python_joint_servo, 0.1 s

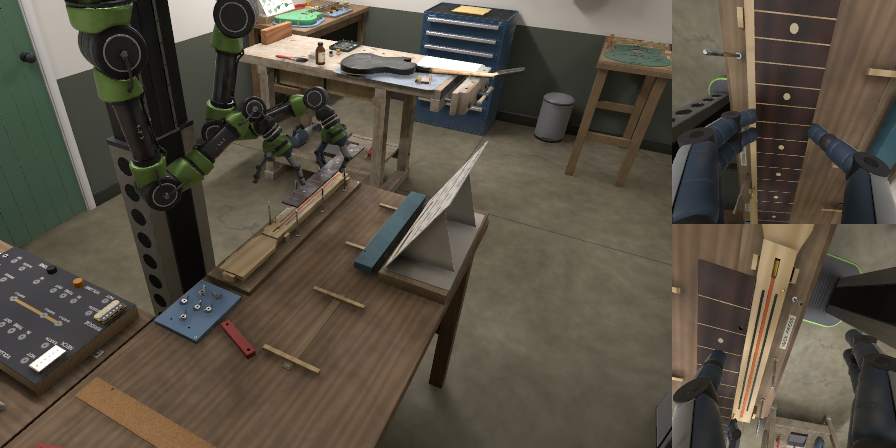R joints -68 -1 123 -28 -92 -142, 271 123 1035, 0 0 -100, -93 -37 0, 126, tips 0 -75 146, 12 74 147, -12 74 147. L joints 29 -20 136 20 -81 154, 350 326 1009, -1 -4 -100, 100 0 -1, 51, tips 0 34 144, 12 -35 146, -12 -35 147. Torso joints 744. Base. Camera 1051 -959 1787, -39 72 -57, 88 48 2
right.servo_j([-1.194, -0.022, 2.149, -0.482, -1.601, -2.476])
right.gripper.move(0.126)
right.move_thumb(0.000, -0.075, 0.146)
right.move_index(0.012, 0.074, 0.147)
right.move_middle(-0.012, 0.074, 0.147)
left.servo_j([0.514, -0.355, 2.368, 0.350, -1.414, 2.696])
left.gripper.move(0.051)
left.move_thumb(0.000, 0.034, 0.144)
left.move_index(0.012, -0.035, 0.146)
left.move_middle(-0.012, -0.035, 0.147)
torso.move(0.744)
base.move(0.000, 0.000, 0.000)

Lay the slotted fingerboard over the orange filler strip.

right.move_index(0.012, 0.073, 0.147)
left.servo_j([0.479, -0.408, 2.402, 0.335, -1.387, 2.722])
left.gripper.move(0.037)
left.move_thumb(0.000, 0.002, 0.134)
left.move_index(0.012, -0.007, 0.139)
left.move_middle(-0.012, -0.007, 0.139)
